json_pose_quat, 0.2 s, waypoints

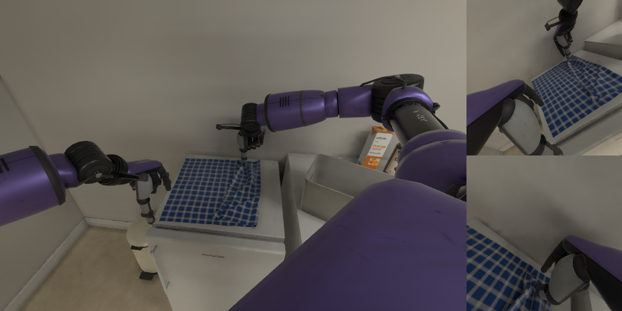R 812 -684 78, 0 0 -100, 71 -71 0, 20, tips 26 49 218, 27 114 219, 11 76 129, -17 71 116, -37 68 104. L 740 -187 114, -10 -10 -99, -71 70 0, 96, tips 26 1 218, 26 -165 220, 11 -76 130, -17 -71 116, -37 -69 104. Head -38 34. Camera 112 -55 728, 65 -51 -57, -61 -79 1
{"right": {"position": [0.812, -0.684, 0.078], "rotation": [0.002, 0.924, 0.382, 0.001], "gripper": 0.020, "thumb": [0.026, 0.049, 0.218], "index": [0.027, 0.114, 0.219], "middle": [0.011, 0.076, 0.129], "ring": [-0.017, 0.071, 0.116], "little": [-0.037, 0.068, 0.104]}, "left": {"position": [0.740, -0.187, 0.114], "rotation": [0.066, 0.386, -0.920, 0.029], "gripper": 0.096, "thumb": [0.026, 0.001, 0.218], "index": [0.026, -0.165, 0.220], "middle": [0.011, -0.076, 0.130], "ring": [-0.017, -0.071, 0.116], "little": [-0.037, -0.069, 0.104]}, "head": [-0.661, 0.593]}

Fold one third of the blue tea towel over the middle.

{"right": {"position": [0.814, -0.684, 0.070], "rotation": [0.002, 0.924, 0.383, 0.001], "gripper": 0.019, "thumb": [0.026, 0.050, 0.217], "middle": [0.011, 0.076, 0.130], "little": [-0.037, 0.068, 0.105]}, "left": {"position": [0.740, -0.187, 0.113], "gripper": 0.095, "index": [0.026, -0.164, 0.220], "ring": [-0.017, -0.071, 0.115]}, "head": [-0.661, 0.590]}
